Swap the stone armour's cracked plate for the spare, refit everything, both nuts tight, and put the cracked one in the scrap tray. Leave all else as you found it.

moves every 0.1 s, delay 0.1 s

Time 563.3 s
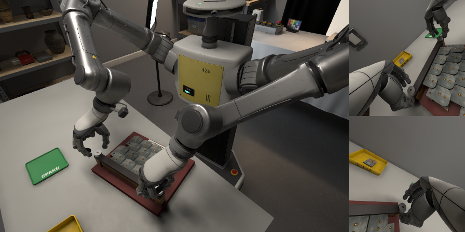C540 R430621361499600501416500446035t514526634i526576636m507576635r489544571e415531447 L484621326500600501583499555034t514474634i526424636m507424635r489457571e587535337

R498500502500452499500 L498499503499452500500
R498500502500452499500e466528534 L497499503500452500500e450482509
R499499502500453499500e467534529 L498500502500453499500e445480514
R499499501499460499500e472535522 L500500501500460498500e451484514
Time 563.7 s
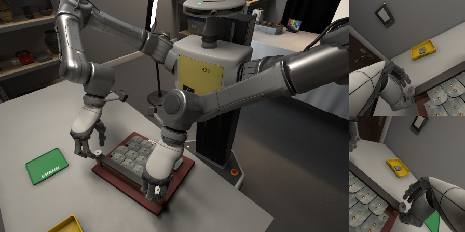C540 R430622361498600502469501405035t514526634i526576636m507576635r489544571e402541461 L483621327498600502531499595034t514474634i526424636m507424635r489457571e570530339

R498499500499478498500 L500499502499477498500
R500499500499493498500
hold
L503499500500500500500
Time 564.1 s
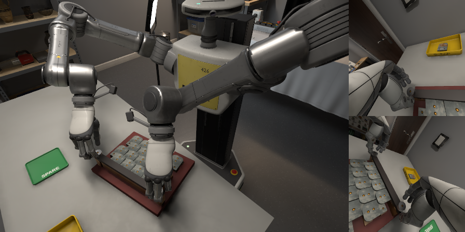C540 R430622362498600501497501400035t514526634i526576636m507576635r489544571e398547464 L483621327500600501502499600034t514474634i526424636m507424635r489457571e562527342

R501499500500500500500
hold
hold
R501499501
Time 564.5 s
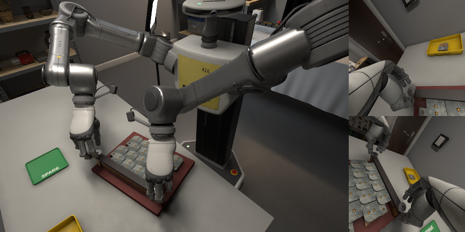C540 R430621361498600501497501400035t514526634i526576636m507576635r489544571e398547464 L483621327500600501502499600034t514474634i526424636m507424635r489457571e563527342

hold
R502499501
R502499500
hold
hold
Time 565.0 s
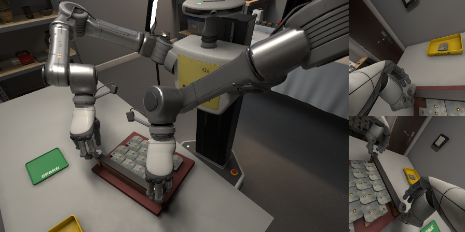C540 R430621361498600501497501400035t514526634i526576636m507576635r489544571e398547464 L483621327500600501502499600034t514474634i526424636m507424635r489457571e563527342

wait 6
R501503501i500499500m500499500 L500504501501500500500
R501506501t500501500i500498500 L499509502t500499500i500501500
R501509500t500503500i499497500 L499510501t500495499i499503499m500503499
R501508500t501508499i499495499m500497499r500500498 L500508500t500499500i500501500m500501500
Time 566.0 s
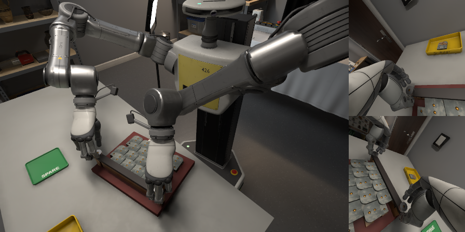C540 R430624361499600501497501400032t515527634i526575636m507575635r489544571e397548463 L483624327500600502502498600032t515473634i526425635m507425635r489457571e561529341

R501505501t500501500i500499500m500499500r500500501 L501504500
Rt500498500i500501500r500500501
hold
hold
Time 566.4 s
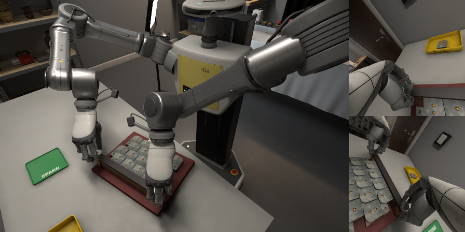C540 R430625361498600501497501400031t515527634i525574636m507574635r489544571e397548463 L483625327500600502502498600031t515473634i526425636m507425635r489457571e561529340

Rt500501500i500497500m500499500 Lt500499500i500503500m500502500
Rt501504500i500494500m500496500 Lt501495500i500506500m500505500
Li500506500m500505500
Rt501504500i500494499m500496500 Lt501496500i500506500m500505500
Rt500503500i500499499m500496500 Lt501496500i500505500m500505500
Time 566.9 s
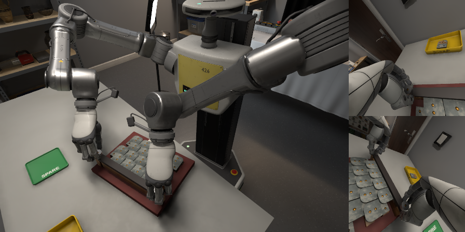C540 R430625361498600501497501400023t515531634i525569636m507571635r489544571e397548463 L483625327500600502502498600022t515469634i526431636m507430636r489457571e561529340

Rt500503500m500496500 Li500501499m500501499
Rt500499500i500499500m500501500 L501500502t500499500i499503499m500501499
Rt500507498i499494499m500498499r500500499 Lt500493498i499506498m499505498r500500499
Rt501514496i499491498m500494497r500500497 Lt501486495i498511497m499509497r500500497
Rt501516495i499491497m500492497 Lt502481494i498513496m499511496
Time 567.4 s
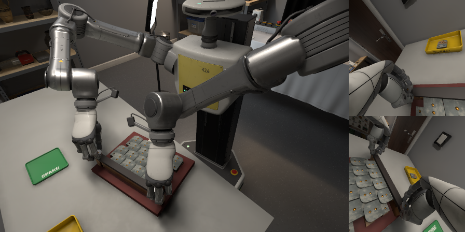C540 R430625361498600501497501400019t516533634i526568635m507569635r489544571e397548463 L483626327500600502502498600018t516466634i526432636m507432635r489457570e561529340

Rt501511497i499493498m500495498r500500497 Lt501482494r500500497
R501499501499501500500t501512497i499492498r500500497 L501499501500502500500t501482494r500500497
R501499501499509500500t501512497m500495498r500500497 L501499502500509500500t501482494r500500497
R501500501500517500500t501513496r500500497 L501499502500517500500t501482494r500499497
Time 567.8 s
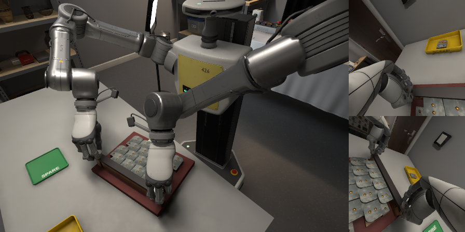C540 R430625361499600500495500400018t516534634i526568635m507568635r489544567e398547462 L483626327500600502505498600016t516465634i526434635m506433635r489457566e562530340

R502500501500521500500t501513496m499494498r500501497 L502499501500521500500t501483495r500499497
R502500501500522500500t501515495i498491497r500501497 L502499501500522500500t501483494r500499497e521507493
R501500501500522500500t501517495i498490497m499492497r500501497 L501499501500522501500t501483494r500499497e522507494
R501500501500522501500t501518494 L501499501501522501500t500483494
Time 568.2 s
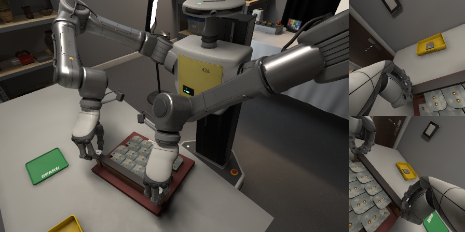C540 R430625361500600500466500406017t516534634i526567635m506568635r489545563e404540458 L483626327501600501534499594015t516465634i527434635m506433635r489455562e571532337

R501500501501522501500t501517494r500501498e517487480 L501499501501522501500t500483495r500499499
R502500501501522501500t501517494e518488479 L501499501500522501500t500483494r500498499
R501500501500522500500t501517494r499502499e517491479 L501499501500522501500t500483494
R501500501500520500500t501517495i498489497 L501499501500520500500t500483494e518512495
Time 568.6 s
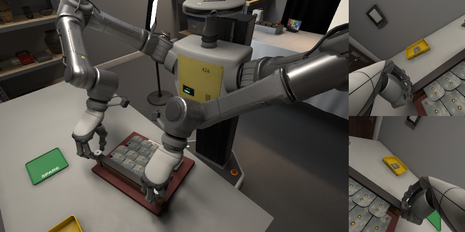C540 R430625361500600501439500421017t516534633i526568635m506567635r489546561e410535451 L483626327500600501561499579015t516465634i526434635m506433635r489454560e580536335

R501500501500513500500t501517495 L501499501500513500500t500483495e512510495
Rt501517495 Lt500483494
Rt501518494 Lt500483494
Rt501518494 Lt500483494
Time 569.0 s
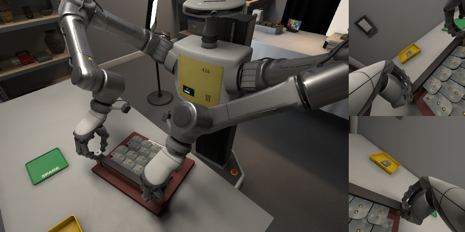C540 R430625361500600500427500431017t516534634i526567636m506567634r488547560e413533448 L483626327501600501573499569016t516465634i526433636m506433635r489453560e584539334

Rt501518494 Lt499483494
Rt501517494i498489496 Lt499483494
Rt501517494 Lt499483494
Rt501517494 Lt499483494
Rt501517495m500493498 Lt499483494
R501500501500502500500t501517495 L501499501500502500500t499483494
R501500501500511500500t500517495 L501499501500511500500t499483494
R502501501501522500500t500518494 L501499501500522500500t499483494m501508497
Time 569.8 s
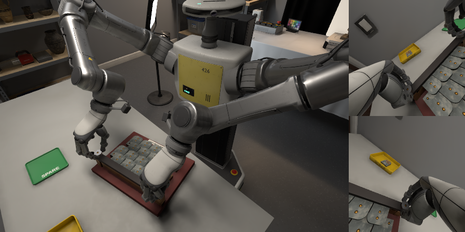C540 R430625360500600500426500433017t516534633i526567635m506567635r488547560e414533447 L484626327501600501574499567016t516465634i526433636m506433635r489453560e585539334

R502501501501528500500t500518494 L501499501501528501500t499483494i498513496e514509497
R502500501500529500500t500518495m500493497 L501499501501530500500t498483494e511508497
R501500501500529500500t500517495 L501499502501530500500t498483494m500507497e507507498
R501500502500529500500t500517495 L500500503500531500500t498483495m499505498e501502499
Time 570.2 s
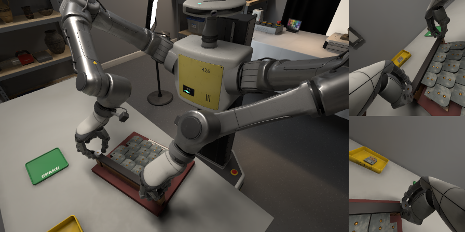C540 R430625360500600501406500466017t516534634i526567635m506568635r488547560e421532438 L484626325501600501593499536017t516465633i525429637m507435634r489453560e590542333

R500500502500530500500t501516495m500492497 L500500503500531501500t501484495m499505498e496499499
R500500502500530500500t500511496i499494498m500493497 L500500502500530501500t501486495e493504496
R500500502501529500500t501513496i499493498m500493497 L500500502500529500500t501486495m500505498
R500500501501529500500t501514495m500492497 L500500502500530500500t501486495
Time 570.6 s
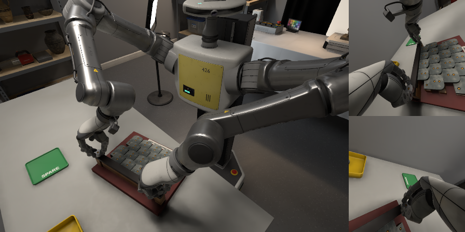C540 R430625360501600500400501508009t517539633i526563634m507566635r488547560e426534429 L484626326500600501600500494009t517461633i526434636m506438633r489453560e590544332

R500500501500529500500t501514495i498492498 L500500501500530500500t501486495i498512496
R500500502500529500500t501512496 L500499501500530500500t501486495
R500500502500529500500t501513496 L499499502500530499500t501487496i498511497e482522487
R500500502500529500500t501514495m499492497 L499499503500530500500t501487496i498510497m500504498e478519489
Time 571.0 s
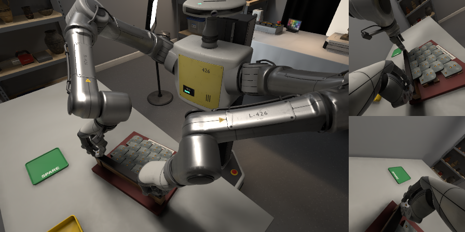C540 R430625360501600500412501547009t517539633i526563635m507565635r488547560e429539423 L484626325500600500589500454008t517461632i527434636m506439633r489453560e587554327

R500500501500529500500t500509497i498494498m499495498 L500499503500530500500t500490497m500502499e476517490
R499500501500529500500t500508497 L501500503500530500500t500492498i498510497e474516491
R499500501500529500500t500509497 L501500502500530499500t500496499i498509498m501498501
R499500501500529499500t501511497m500494498 L501500501500529499500t500496499i499508498m501496501
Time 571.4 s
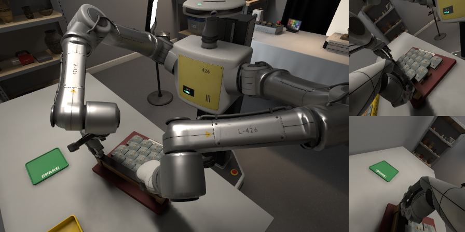C540 R429625360500600500439500579010t517538633i526563635m506565635r488547560e430545418 L483625325499600501562501421007t517461633i526433636m506442632r489453560e578560323

R501500502500529499500t501513496i499494498m500492497e498516490 L501501501499529500500t500498500m501497502
R501500502499529500500t501512497m500492497e498515492 L501501500499529500500t499500500i499507498m500497502r500501502
R502500501499529500500t501512496i499497499e496516494 L501501501499530499500r500502503
R500499501500529500500t500509497i500499500m500492497 L501501500499529499500m500498501r500502504
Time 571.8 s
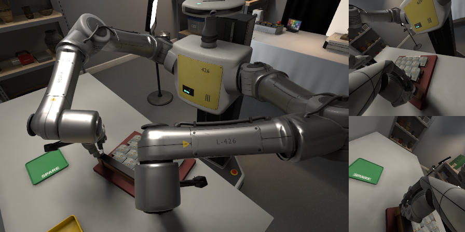C540 R429626361500600499477501597007t517539633i525559634m506567635r488547560e429550416 L483625326499600501524501403010t517462633i526433636m507438634r489454561e567564322

R500499501500529499500t500508497i500501500m500492497 L500501499499529499500t499500500r500501504e468507501
R500500501500529499500t500503499i500503501m500494498 L500500498499529500500r500501503e469505502
R501500501499529500500t499500500i500501501r500499500 L500499499499529500500t500501501i499507499m500499500r500501503e470505503
R501500500499529500500t500504499i500499500m500492497 L499499499499529500500e471501504
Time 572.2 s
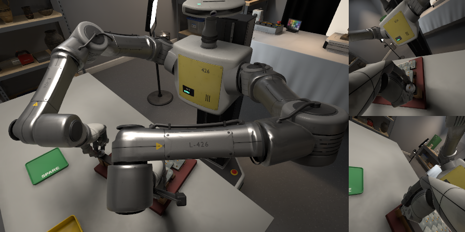C540 R429625361501600499518500598008t517541632i525560634m507569636r488547560e425555416 L482626326499600502483501402012t516463634i527433636m507437635r489456566e556566322

R501500500499529500500t500508498i499496499m500491497 L499499499498529500500i499506499r500500502e472500506
R499500500499529499500t500507498i499498499 L500500499498529500500e475500506
R500501500500528499500t500504499i499500500m499492498 L500500499498529500500t500499500m500501500r500500501e478504505
R500500500500527499500t500502500i500502501m499493498 L500499498498528500500i499508498r500500501e479499505
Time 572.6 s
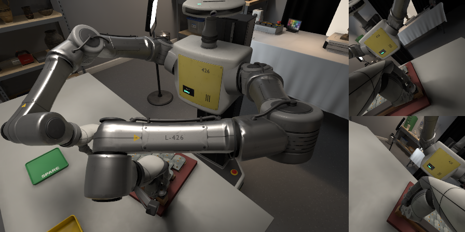C540 R429625362500600499556501583007t517541633i524558634m507569636r488546560e419557420 L482625326498600502444501417013t516464634i527432637m507436635r489456568e548566324

R500500500500519500500t499499501r500500501 L500500498499518499500e485497504
Rt499498501m500495498r501499502 L500500498498507499500e491498503
Rt499498500i501502500r501499503 L501500498
Rt500499500i501503500r500499504 Li499503498m500498500
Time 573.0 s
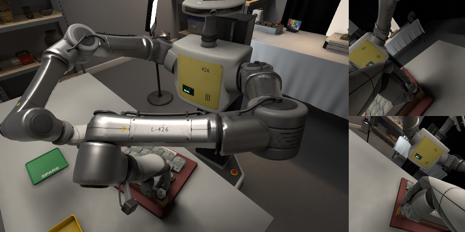C540 R429625362500600499573501568008t517539634i525560635m507567636r489546562e417557422 L482626326499600502428501431011t516464635i526435637m507437635r489456569e545565325

Ri501500500m500496499r500499504 L501499499499500500500i499505498m500501500r500500501
Rr500499503 Li499505499m500501500
Rt500499500r500499503
hold
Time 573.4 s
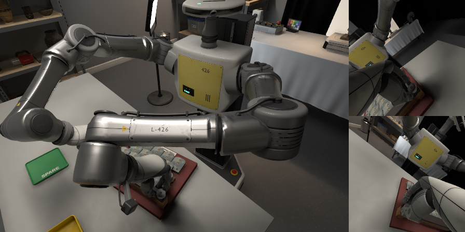C540 R429625361500600499573501568009t517538634i526561635m507566636r489544567e417557422 L482626326499600502427501431011t516464635i526435637m507438635r489456570e545565325

Rr500500502
Ri500501500 Li500504499
Rt499497501i500503501m500499500r500500501 Li500502500
Rt498492501i500510501m500506500r500500502 Lt500501500i500499500
Rt498487500i500515500m500511499r500500503 Lm500499500
Rt498489500i500514500m499511499 Lt500501500m500498500
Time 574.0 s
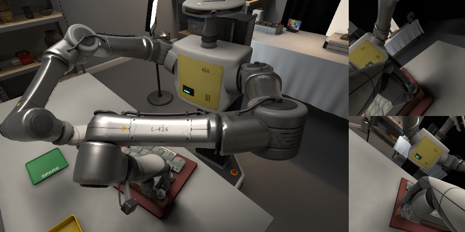C540 R429626361500600499573501568020t516533634i526567636m507570636r489544570e417557422 L482626326500600502427501431012t516464635i526434637m507438635r489456570e545565325

Ri500508500m499506500 Lt500502500i500499500
Rm500502500 Lt500503500i500498500m500497500
Lt499506500i500493499m500494500
Lt499508499i499490498m500491500r500500501
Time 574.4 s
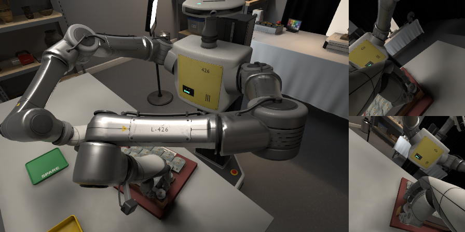C540 R429626361500600499573501569038t514524634i526578636m507578635r489544571e417557422 L482626326499600501427500431017t516467635i526433637m507435635r489456570e545565325

Lt499509500i499486498m500489501
Li500490499m500491501
Li501497500m500495500
Lt500501500i501502501r500501501
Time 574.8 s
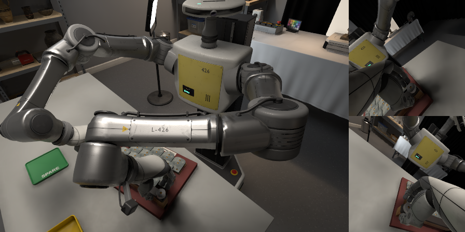C540 R429626361500600499573501569038t514524634i526578636m507578635r489544571e417557422 L482626326499600501427500431039t514476635i525419635m507423636r489456571e545565325

hold
hold
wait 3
R500500502
hold
